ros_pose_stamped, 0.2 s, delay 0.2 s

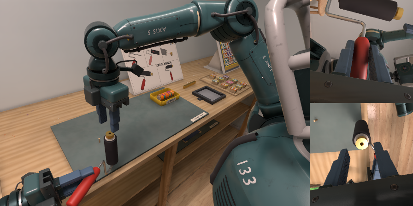R 438 54 1006, 0 1 -100, -99 11 0, 40. L 418 147 904, -41 -91 2, 3 1 100, 24. Base. Camera 160 284 1301, 44 -72 -54, -82 -56 7
right_pose: {position: {x: 0.4384, y: 0.0539, z: 1.0063}, orientation: {x: -0.667, y: 0.745, z: 0.005, w: 0.002}}
right_gripper: {position: 0.0396}
left_pose: {position: {x: 0.4183, y: 0.1469, z: 0.9042}, orientation: {x: 0.685, y: -0.141, z: -0.158, w: 0.697}}
left_gripper: {position: 0.0241}
base: {forward: 0.0000, left: 0.0000, turn_left: 0.000}

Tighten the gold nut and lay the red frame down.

right_pose: {position: {x: 0.4276, y: 0.0102, z: 1.0178}, orientation: {x: -0.686, y: 0.727, z: 0.005, w: 0.004}}
left_pose: {position: {x: 0.4201, y: 0.1386, z: 0.9069}, orientation: {x: 0.694, y: -0.142, z: -0.144, w: 0.691}}
left_gripper: {position: 0.0087}
